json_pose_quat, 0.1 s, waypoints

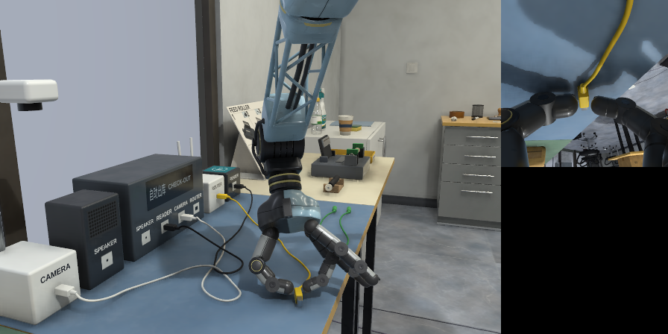R 598 -7 15, -14 47 -87, -99 -4 13, 14, tips 0 -20 158, 30 119 162, 0 17 160, -30 121 160. Camera 603 678 382, 11 -97 -21, -99 -11 -1
{"arm": {"position": [0.598, -0.007, 0.015], "rotation": [0.122, -0.687, 0.682, 0.221], "gripper": 0.014, "thumb": [0.000, -0.020, 0.158], "index": [0.030, 0.119, 0.162], "middle": [0.000, 0.017, 0.160], "ring": [-0.030, 0.121, 0.160]}}

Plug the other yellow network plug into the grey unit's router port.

{"arm": {"position": [0.606, -0.006, 0.017], "rotation": [0.119, -0.706, 0.660, 0.230], "gripper": 0.013, "index": [0.030, 0.125, 0.157], "ring": [-0.030, 0.123, 0.158]}}
